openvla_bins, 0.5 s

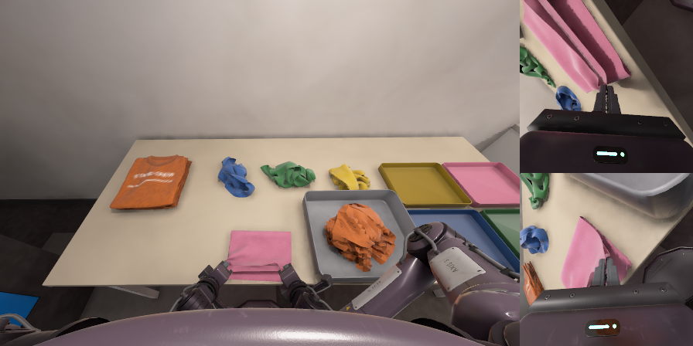R 97 338 651, -10 1 100, 53 85 4, 3. L -126 330 660, 16 0 99, -69 72 12, 2. Base. Head 0 50. Camera 761, -1 -64 -77

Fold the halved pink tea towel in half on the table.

127 142 131 106 132 109 1 128 144 130 105 125 150 3 128 128 128 128 128
